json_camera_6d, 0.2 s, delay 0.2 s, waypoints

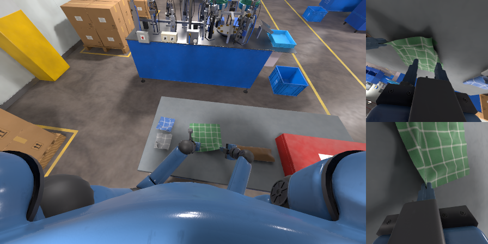R 279 193 874, -28 2 96, 12 -99 6, 2. L 87 151 833, 33 10 94, -93 -14 34, 44. Base. Head 0 58. Camera 1682, 0 -53 -85
{"right": {"position": [0.279, 0.193, 0.874], "rotation": [-0.953, -0.131, -0.272, 0.119, -0.991, 0.060], "gripper": 0.002}, "left": {"position": [0.087, 0.151, 0.833], "rotation": [-0.169, 0.985, -0.046, -0.930, -0.144, 0.339], "gripper": 0.044}, "base": [0.000, 0.000, 0.000], "head": [-0.001, 1.013]}

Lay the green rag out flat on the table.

{"right": {"position": [0.280, 0.192, 0.874], "rotation": [-0.954, -0.130, -0.272, 0.118, -0.991, 0.060], "gripper": 0.000}, "left": {"position": [0.072, 0.136, 0.819], "rotation": [-0.005, 0.986, -0.164, -0.963, 0.039, 0.267], "gripper": 0.038}, "base": [0.000, 0.000, 0.000], "head": [0.012, 1.012]}
